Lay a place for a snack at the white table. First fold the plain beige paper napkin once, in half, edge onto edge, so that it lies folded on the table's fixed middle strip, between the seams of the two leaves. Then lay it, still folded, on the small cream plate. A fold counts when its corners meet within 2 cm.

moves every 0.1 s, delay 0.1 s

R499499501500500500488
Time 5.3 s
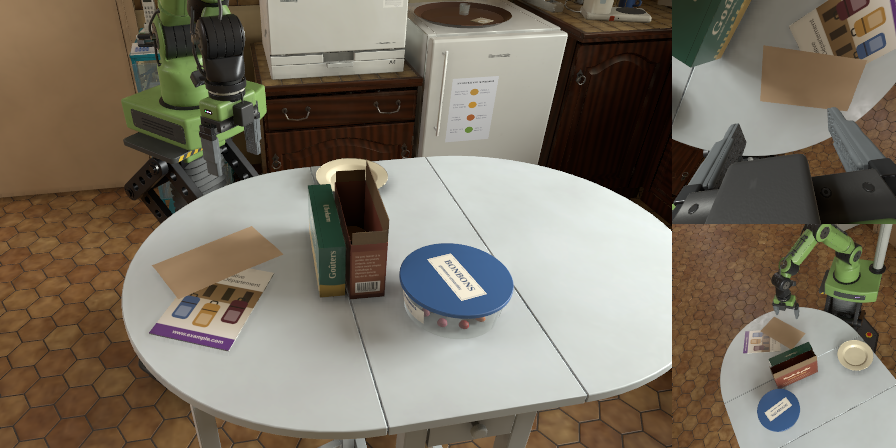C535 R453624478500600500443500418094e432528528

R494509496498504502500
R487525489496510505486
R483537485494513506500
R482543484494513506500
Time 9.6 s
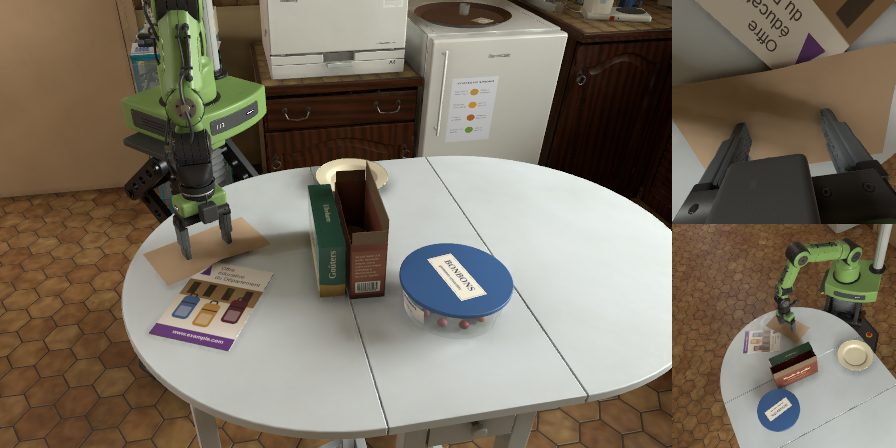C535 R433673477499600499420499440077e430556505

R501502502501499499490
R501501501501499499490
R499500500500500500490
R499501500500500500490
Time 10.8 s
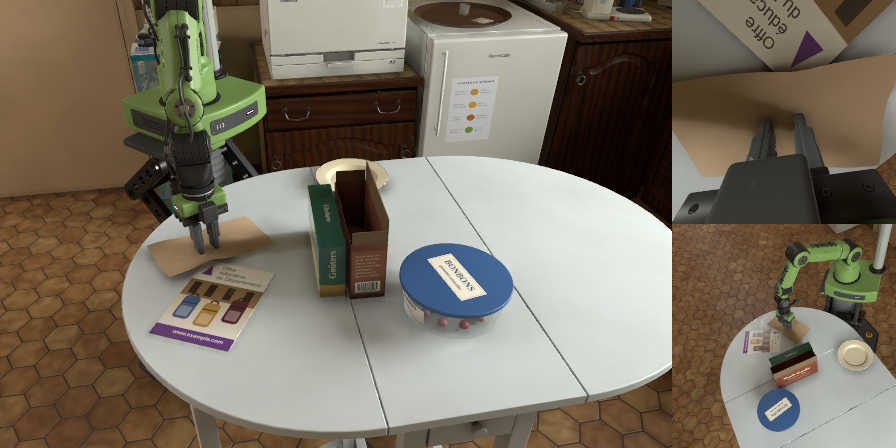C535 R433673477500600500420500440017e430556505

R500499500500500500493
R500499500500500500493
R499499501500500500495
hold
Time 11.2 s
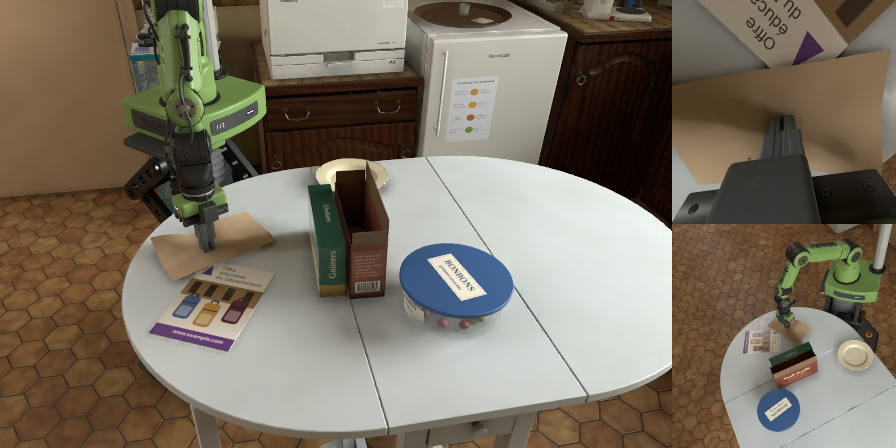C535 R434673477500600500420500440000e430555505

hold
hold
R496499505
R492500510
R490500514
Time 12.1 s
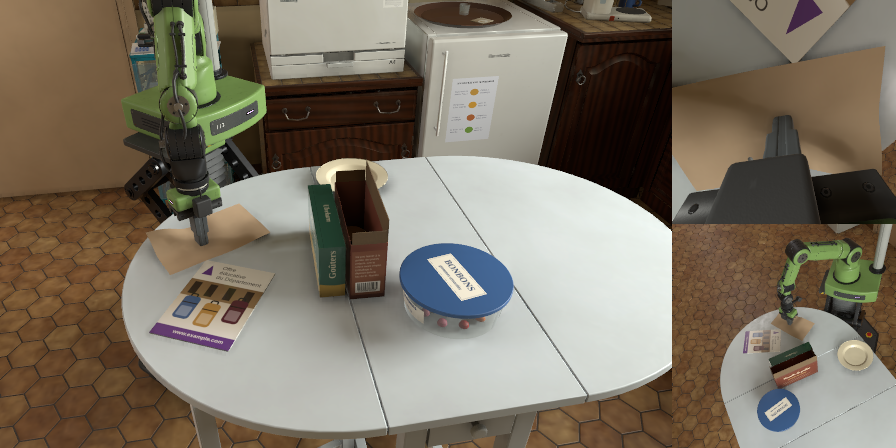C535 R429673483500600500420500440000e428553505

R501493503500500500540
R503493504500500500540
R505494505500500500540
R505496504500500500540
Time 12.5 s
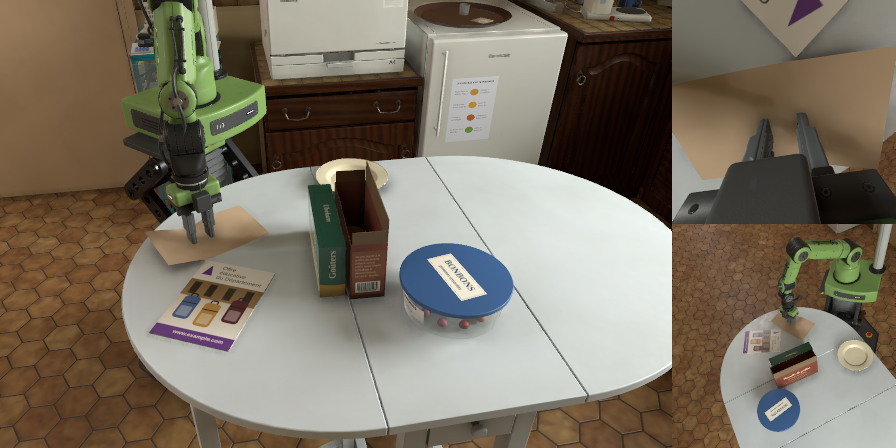C535 R430671484500600500420500440043e429551507

R504498504500500500529
hold
hold
hold
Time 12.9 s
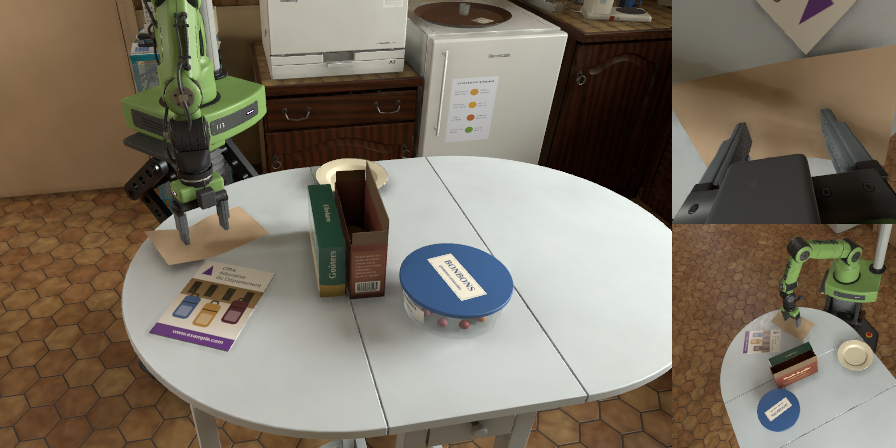C535 R431670486500600500420500440080e430550507

hold
R501503501
R502506502
R501507502
R500506501
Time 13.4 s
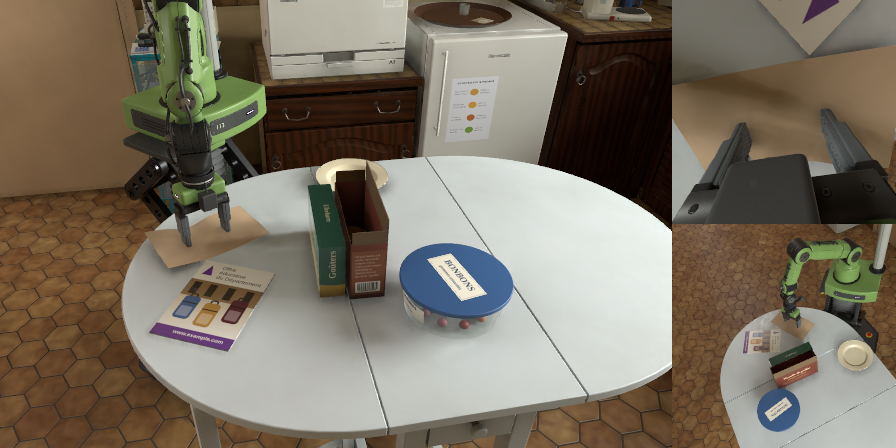C535 R432673486500600500420500440080e430552507

R500504500
R500502500500500499491
hold
R500501501500500500490
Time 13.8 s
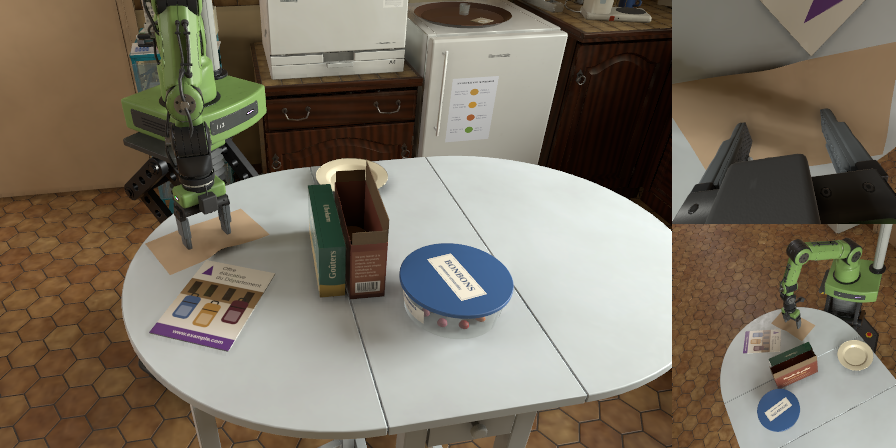C535 R432673486500600500420500440079e430553506

hold
R500502501
R499501501500500500490
R499501501500500500490
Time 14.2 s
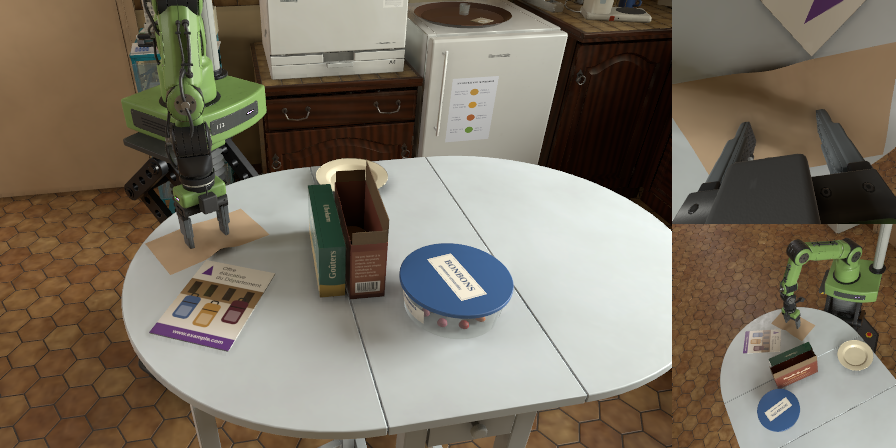C535 R432673486500600500420500440064e430553506

R499501501500500500490
R499501501500500500490
hold
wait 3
R499498501500500500538
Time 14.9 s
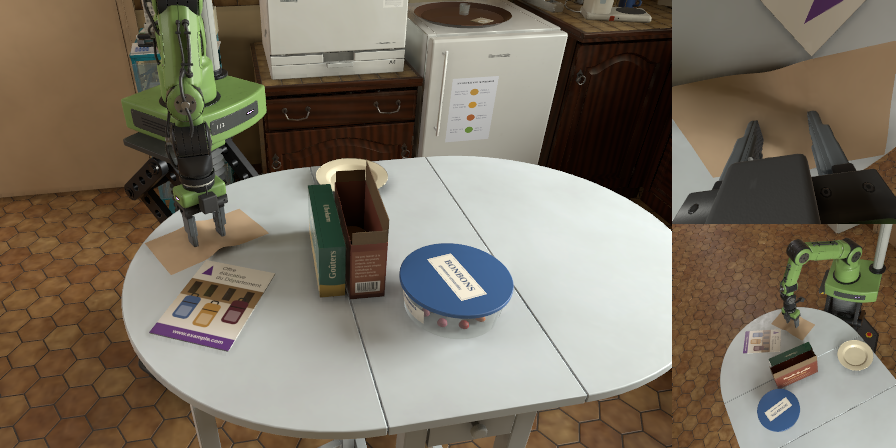C535 R432673486500600500420500440052e430553506

R499495501
R500494500
R500495500
R500498500
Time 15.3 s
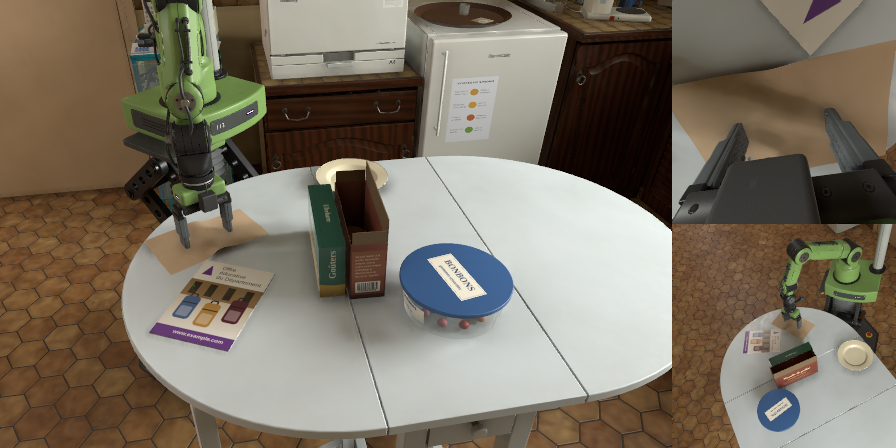C535 R432672486500600500420500440090e430551507

R499501501
R499504501
R499505501
R500504501
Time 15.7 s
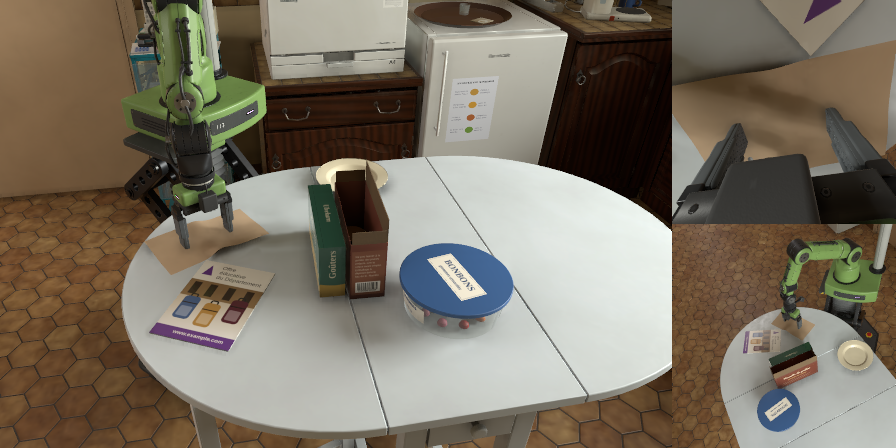C535 R432673486500600500420500440090e430553506

R500503501500500500496
R500504501
R500504501500500500492
hold
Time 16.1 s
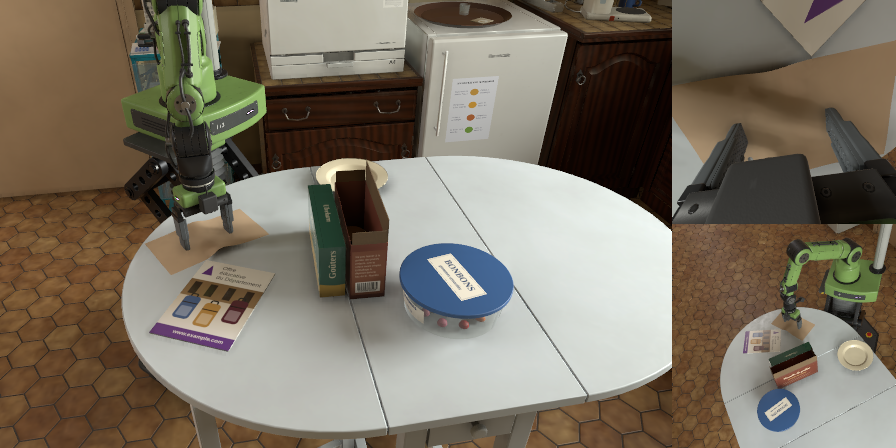C535 R432673486500600500420500440088e430553506

R499504500500500500497
hold
R499504501500500500495
hold
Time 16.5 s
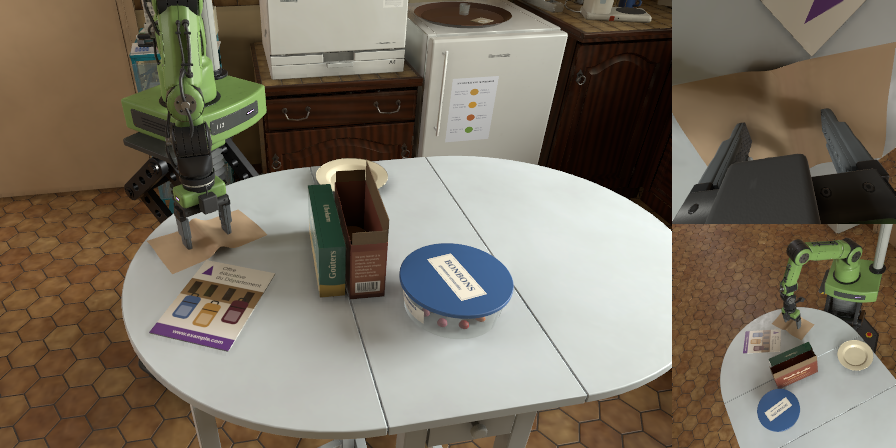C535 R432673486500600500420500440076e430553506

R499504501500500500495
hold
hold
hold
R499504501500500500490
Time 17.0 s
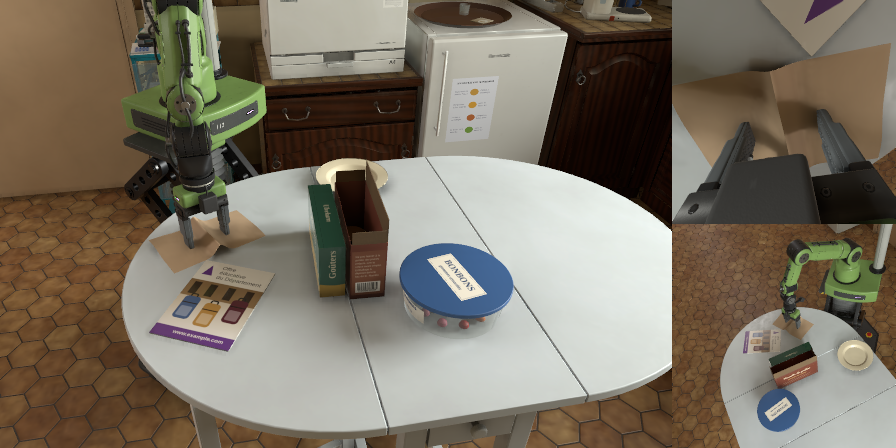C535 R432673486500600500420500440072e430553506

R499503501500500500490
R499503501500500500490
R499503501500500500490
R499503501500500500490
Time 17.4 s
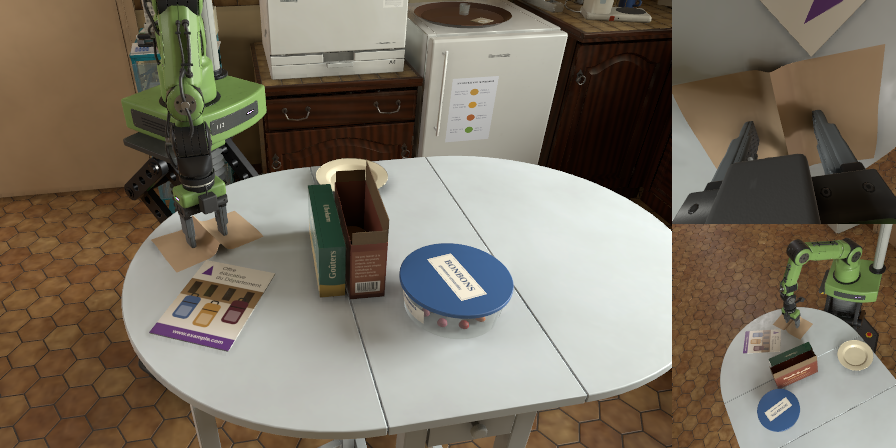C535 R432673486500600500420500440062e430553506

hold
R499503501500500500490
R500503501500500500490
R500503501500500500490
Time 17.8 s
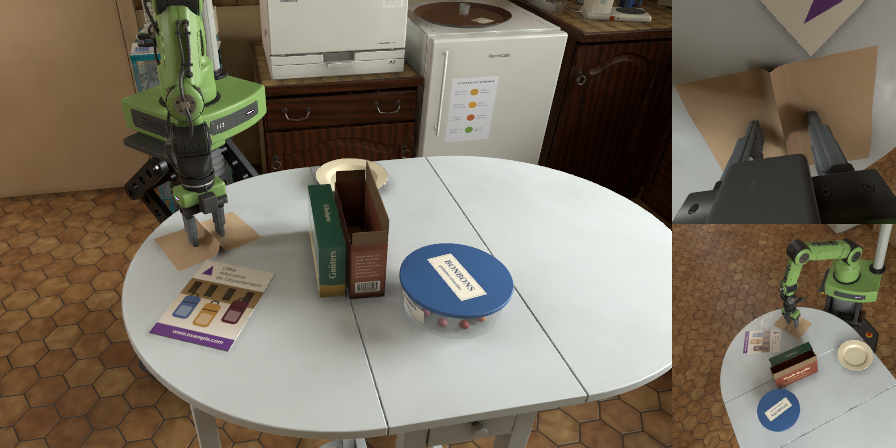C535 R432673486500600500420500440043e430553506

R500503501500500500490
R499503501500500500490
R499502501500500500490
R499502501500500500490
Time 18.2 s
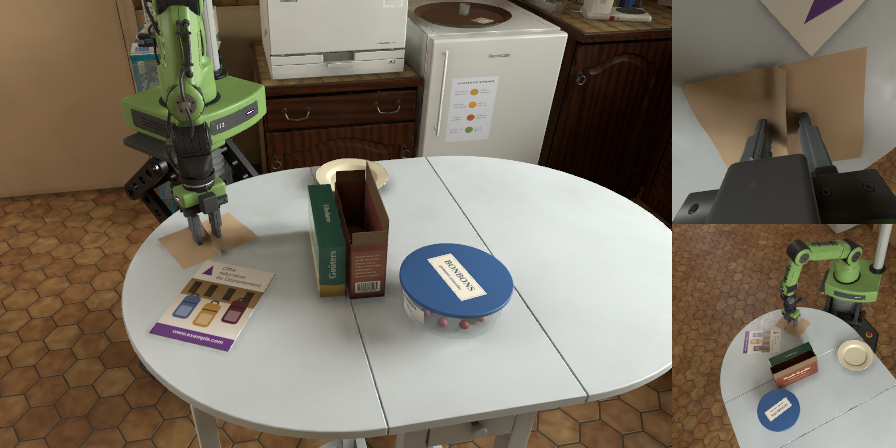C535 R432673486500600500420500440026e430553506

R500501501500500500490
R500501501500500500490
R500500501500500499492
R500500501500500499493
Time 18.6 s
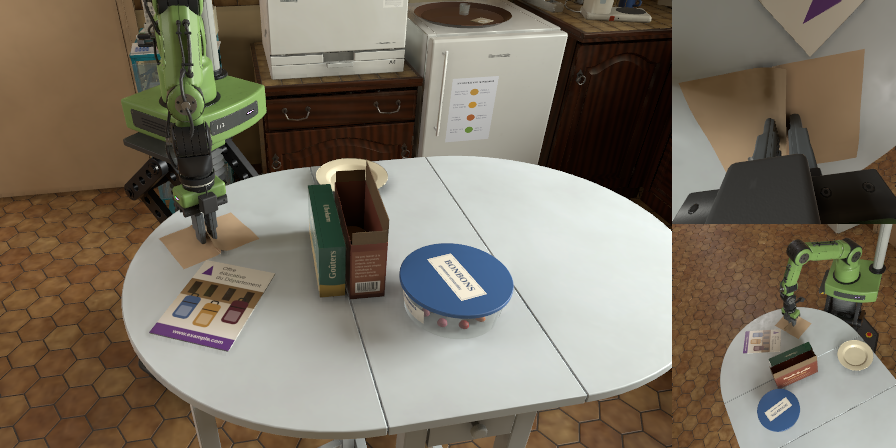C535 R432673486500600500420500440009e430553506

hold
hold
R500487501
R500472501
R500459502500500500495
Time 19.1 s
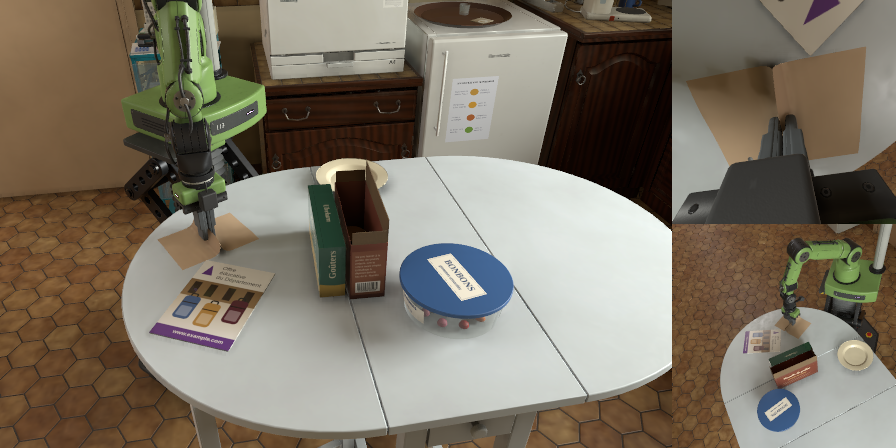C535 R432668486500600500420500440006e430548509

R502454504
R510455513500498500500
R520459522501497500500
R528466530501495501500
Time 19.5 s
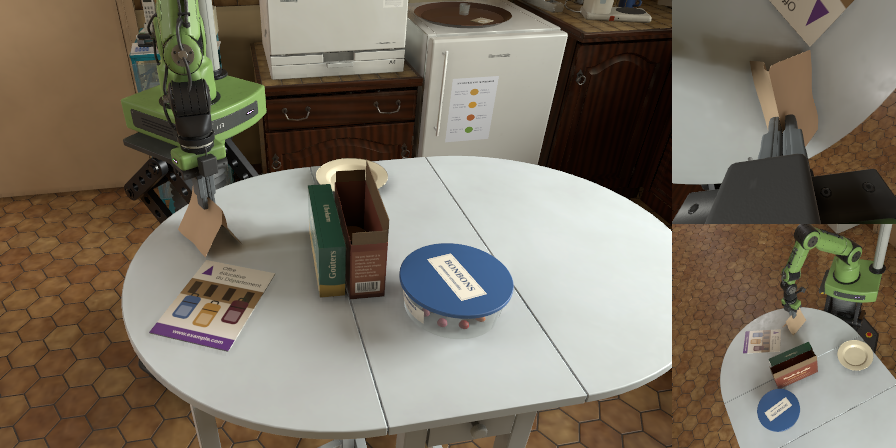C535 R435652489501600499421500438005e429537517

R532474534500493501500
R537484536500489500500
R539492535500485500500
R540497534499483500500
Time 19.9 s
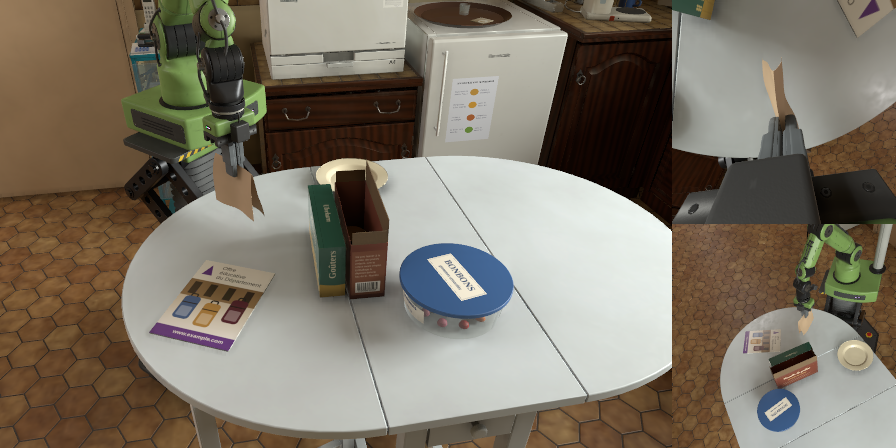C535 R450642504500600500430500429005e434527530

R540498532498482500500
R537499529496482499500
R534499526495483499500
R534499523493483500500
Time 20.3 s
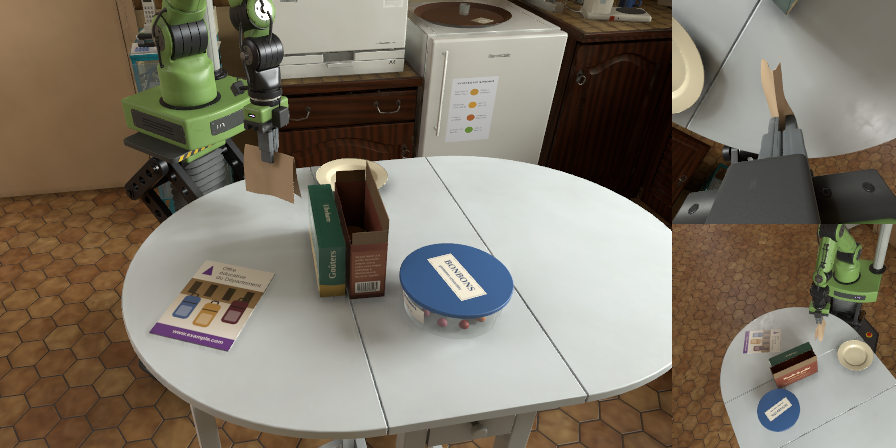C535 R468642518501600494454495412005e444525540

R534500522492483500500
R533500521491484500500
R533500520490485500500
R533500519489485501500
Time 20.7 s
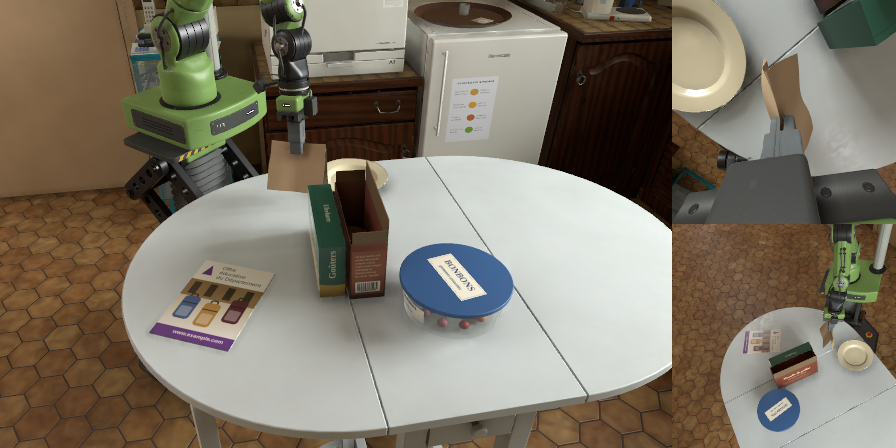C535 R483642527503598482476483404002e454527549

R534500518489485501500
R535500516488486502500
R535501514487487502500
R537501512487488502500
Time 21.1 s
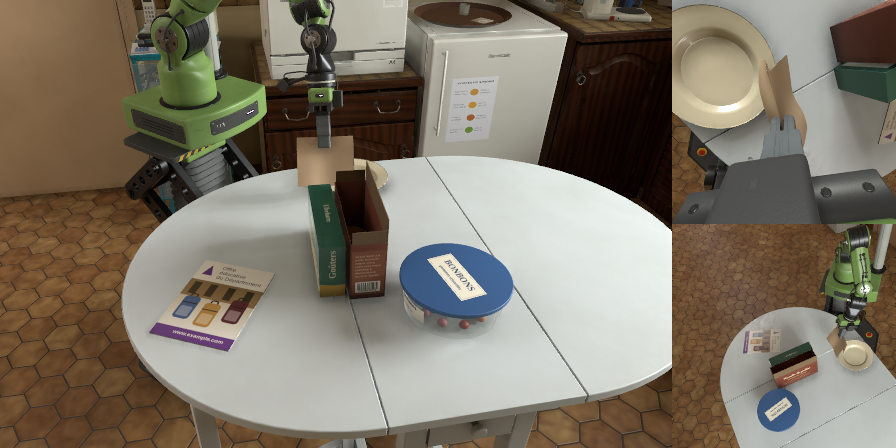C535 R498643534505594466497466406002e464532560

R540501511486488502500
R545501508484490502500
R549502504483492501500
R550504494482495500500
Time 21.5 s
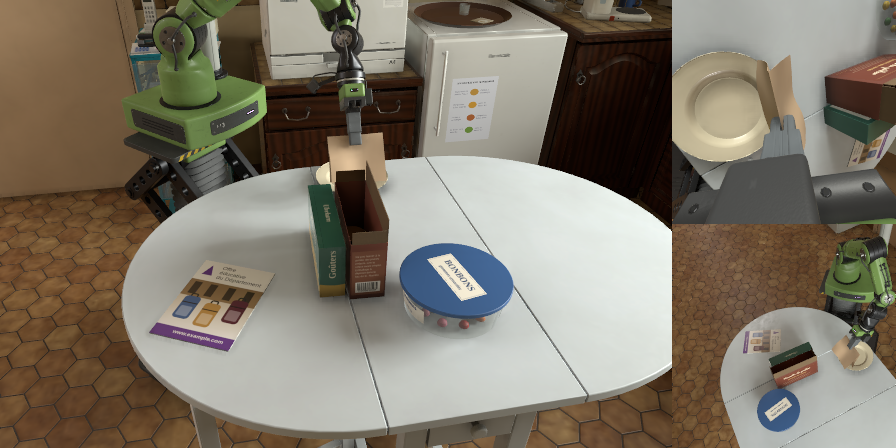C535 R518644538509585447512447416002e476544574

R548505482483497498500
R546506473484498497500
R543506466486499497500
R535508461490499498500
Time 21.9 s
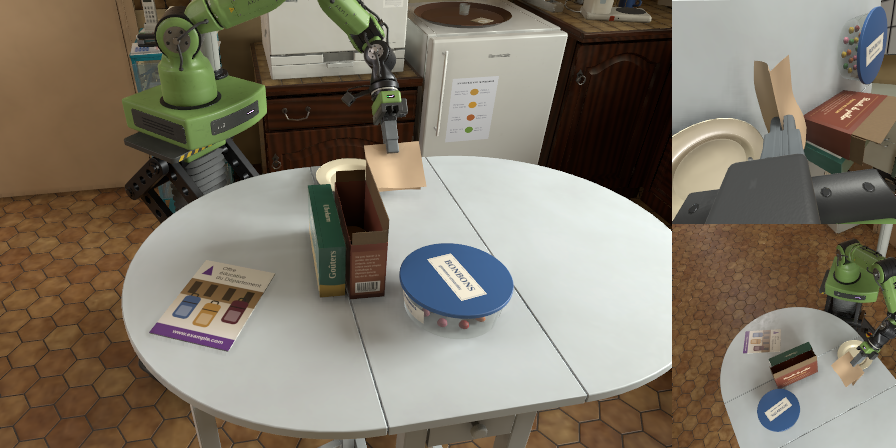C535 R536647530511572431513430429002e485560581

R526511458493499498500
R515511459495499498500
R507509465
R502504478499500499500
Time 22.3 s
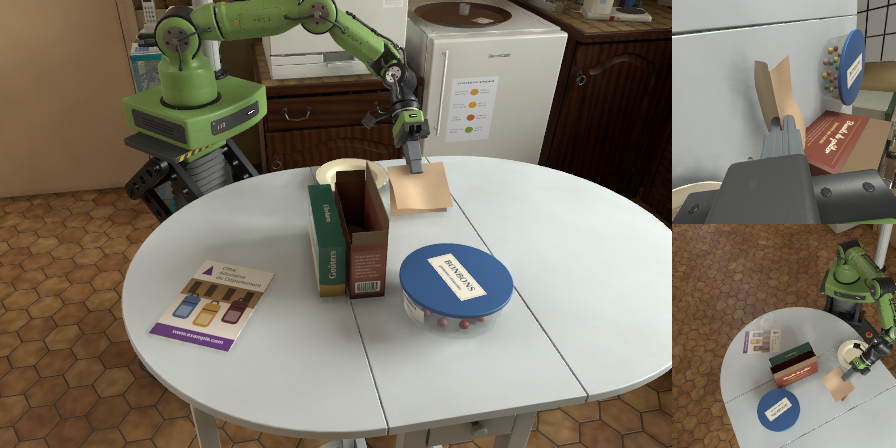C535 R546652513513565425512424436002e490580576

hold
hold
hold
hold
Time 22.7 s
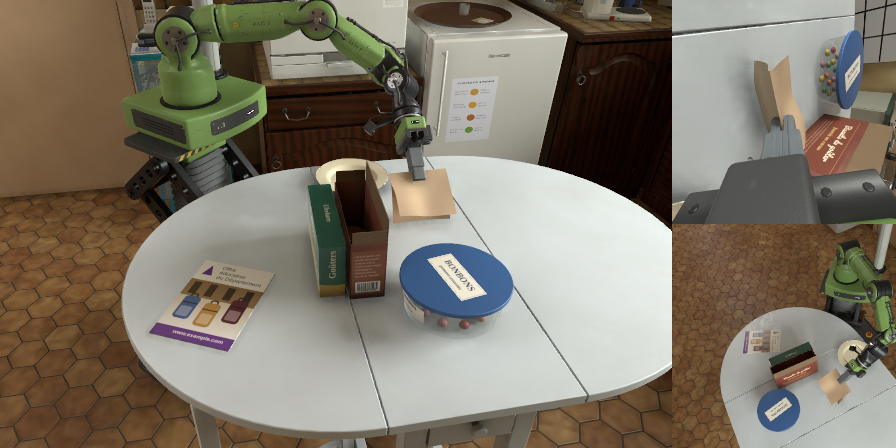C535 R547652510513564425511423437002e490582574

R498499499
R497499498
hold
hold
hold
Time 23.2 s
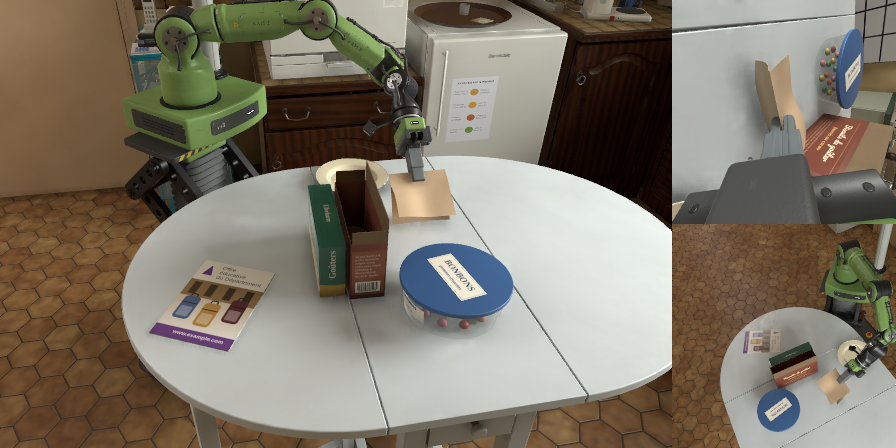C535 R546652510513564425511423437002e490581574

hold
R499502494496500499500
R500507491494500499500
R499513500
R497516512500500500510
R495519517503500500505
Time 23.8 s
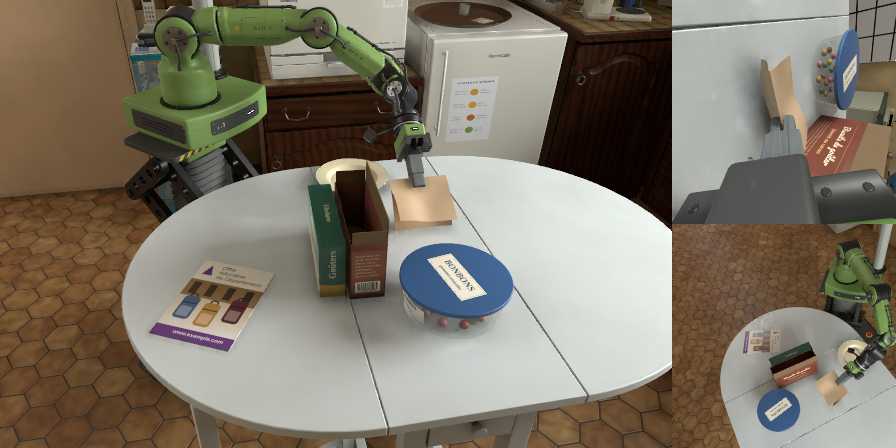C535 R547656508514560421511420441002e491587575

R495519515505500501523
R496517512507500501500
R497513510510500501539
R497506508514500502500
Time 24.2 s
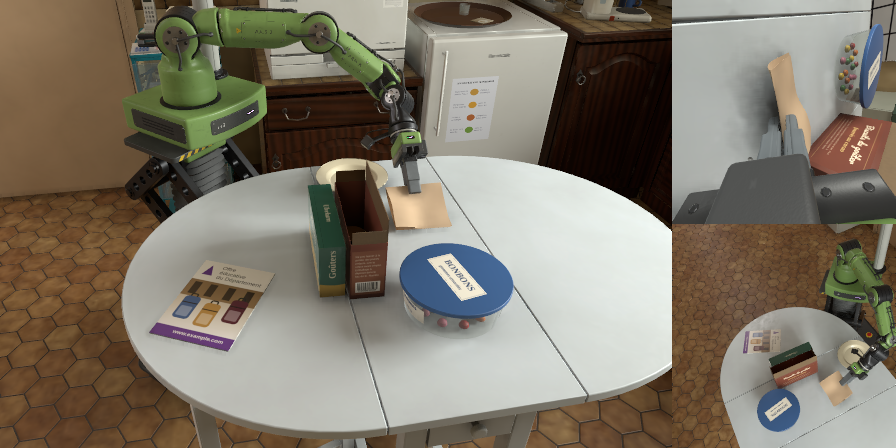C535 R545665516513567427512426434006e491589575

R497500508517500503540
R497495508519500503537
R497493508519500503528
R498490508519500503500
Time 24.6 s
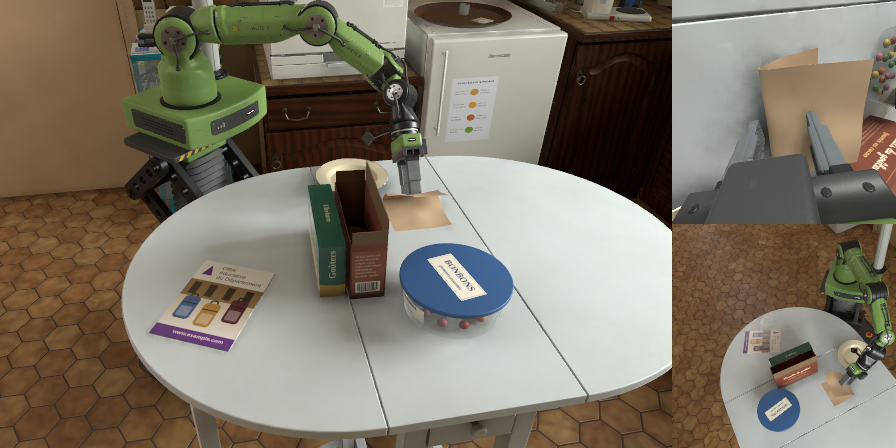C535 R544666519510581443514442420056e490581569

R498489508517502502500
R499491503511513496500
R499496498505525490500
R499498496502531487500
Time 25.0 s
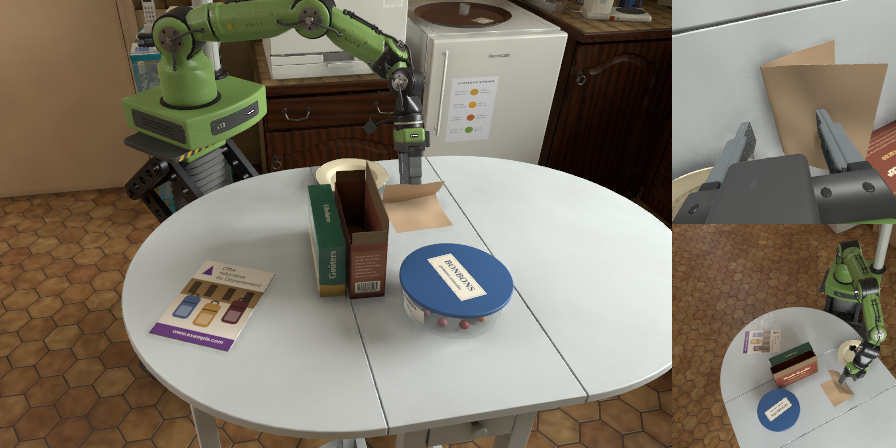C535 R544662521506592462508461408070e488576561

R499498494501533486503
R500499494501533486500
R500499493501532485504e501513495
R500498493500532485500
